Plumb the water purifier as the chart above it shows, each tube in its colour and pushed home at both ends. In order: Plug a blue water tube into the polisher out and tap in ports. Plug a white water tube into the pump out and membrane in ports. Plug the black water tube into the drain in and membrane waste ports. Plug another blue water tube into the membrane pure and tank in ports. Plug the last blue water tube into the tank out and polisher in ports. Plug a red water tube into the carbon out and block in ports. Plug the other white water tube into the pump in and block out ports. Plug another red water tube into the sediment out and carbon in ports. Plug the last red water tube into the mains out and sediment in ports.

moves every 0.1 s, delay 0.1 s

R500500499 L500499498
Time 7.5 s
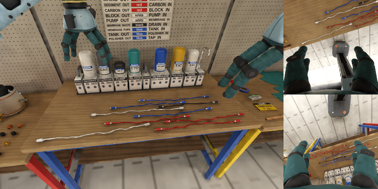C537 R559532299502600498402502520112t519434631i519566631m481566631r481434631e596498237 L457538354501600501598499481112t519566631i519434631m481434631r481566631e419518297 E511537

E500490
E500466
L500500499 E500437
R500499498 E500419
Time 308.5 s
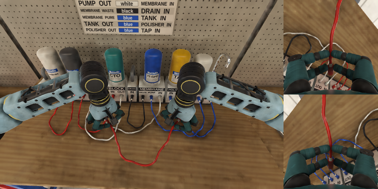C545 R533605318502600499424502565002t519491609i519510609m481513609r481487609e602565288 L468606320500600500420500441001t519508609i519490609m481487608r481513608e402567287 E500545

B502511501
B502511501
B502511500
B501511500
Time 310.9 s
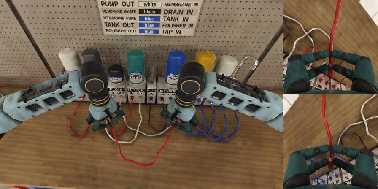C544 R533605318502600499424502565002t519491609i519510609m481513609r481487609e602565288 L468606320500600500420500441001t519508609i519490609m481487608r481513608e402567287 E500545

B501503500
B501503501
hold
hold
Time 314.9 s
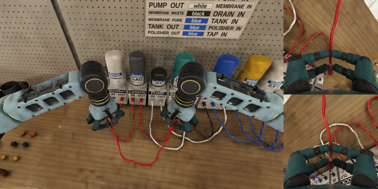C545 R533605318502600499424502565002t519491609i519510609m481513609r481487609e602565288 L468606320499600500420500441001t519508609i519490609m481487608r481513608e402567287 E500545

B502511501
B502511501
B502511501
B501511501
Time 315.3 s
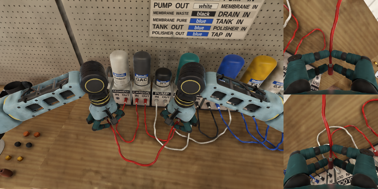C545 R533605318502600499424502565002t519491609i519510609m481513609r481487609e601565288 L468606320499600500420500441001t519508609i519490609m481487608r481513608e401567287 E500545

B501511501
B502511500
B502511500
B501511501
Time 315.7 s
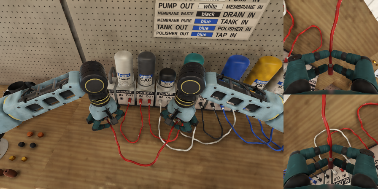C544 R533605318502600499424502565002t519491609i519510609m481513609r481487609e601565289 L468606320499600500420500441001t519508609i519490609m481487608r481513608e401567288 E500545

B501510501
B501509501
B502509501
B502509501
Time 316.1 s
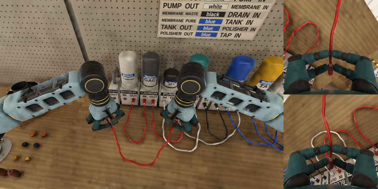C544 R533605318502600499424502565002t519491609i519510609m481513609r481487609e602565288 L468606320500600500420500441001t519508609i519490609m481487608r481513608e402567287 E500545

B501509500
B501508500
B501508501
B501507501
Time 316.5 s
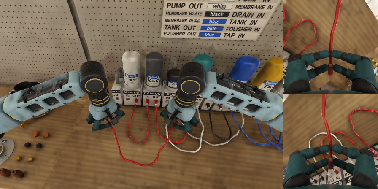C544 R533605318502600499424502565002t519491609i519510609m481513609r481487609e602565288 L468606320500600500420500441001t519508609i519490609m481487608r481513608e402567287 E500545

B501507500
B501506500
B501506501
B501505501
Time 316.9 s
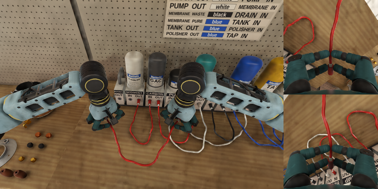C545 R533605318502600499424502565002t519491609i519510609m481513609r481487609e602565288 L468606320500600500420500441001t519508609i519490609m481487608r481513608e402567287 E500545

B500504500
B500504500
B500504500
hold
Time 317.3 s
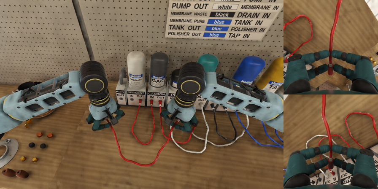C544 R533605318502600499424502565002t519491609i519510609m481513609r481487609e601565288 L468606320499600500420500441001t519508609i519490609m481487608r481513608e401567287 E500545

B501502500
hold
hold
hold
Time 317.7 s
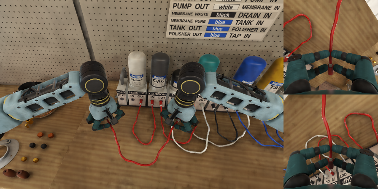C545 R533605318502600499424502565002t519491609i519510609m481513609r481487609e601565288 L468606320500600500420500441001t519508609i519490609m481487608r481513608e401567287 E500545

B500502500
B500504501
B501506501
B501507501
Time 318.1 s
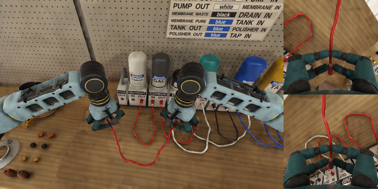C544 R533605318502600499424502565002t519491609i519510609m481513609r481487609e601565288 L468606320499600500420500441001t519508609i519490609m481487608r481513608e401567288 E500545

B501508500
B501509500
B502510501
B502510501
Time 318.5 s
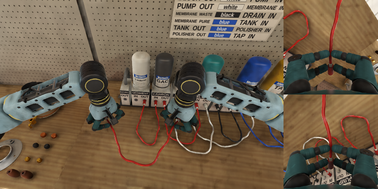C544 R533605318502600499424502565002t519491609i519510609m481513609r481487609e601565289 L468606320499600500420500441001t519508609i519490609m481487608r481513608e401567288 E500545

B501510501
B501510501
B501509501
B501508500
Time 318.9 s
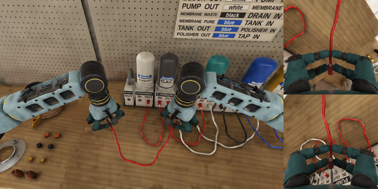C544 R533605318502600499424502565002t519491609i519510609m481513609r481487609e602565288 L468606320500600500420500441001t519508609i519490609m481487608r481513608e402567287 E500545

B501506500
B501504500
B500503500
hold
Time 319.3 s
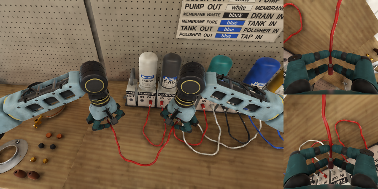C545 R534605318502600499424502565002t519491609i519510609m481513609r481487609e602565288 L468606320500600500420500441001t519508609i519490609m481487608r481513608e402567287 E500545

hold
hold
hold
hold
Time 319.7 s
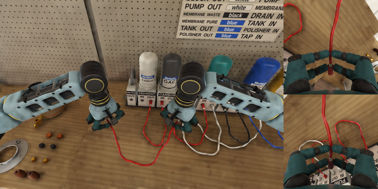C544 R533605318502600499424502565002t519491609i519510609m481513609r481487609e601565289 L468606320499600500420500441001t519508609i519490609m481487608r481513608e401567287 E500545

hold
R500499501500498500500 L503499502500503500500
R500499505500495500500 L507499506500506500500
R501500509500491500500 L512501512500511500500
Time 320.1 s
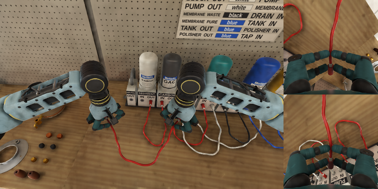C544 R534605318502600499423502564002t519491609i519510609m481513609r481487609e601565289 L468606321500600500419500442001t519508609i519490609m481487608r481513608e402567288 E500545

R502501512500488500500 L516502517501515500500
R503502514501487500500 L518503520501517500500
R503502514501486500500 L518504521501518500500
R502503514501487499500 L517505521501517500500
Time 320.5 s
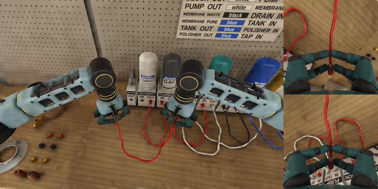C545 R534606323502600499415502552002t519491609i519510609m481513609r481487609e600565289 L474607327499600500409499457001t519508609i519490609m481487608r481513608e408567292 E500545

R501504514501487499500 L516506521501517500500
R500505514501488500500 L515506521501516500500
R500506514500488500500 L513506521501516500500
R500506514500489500500 L512507521501516500500
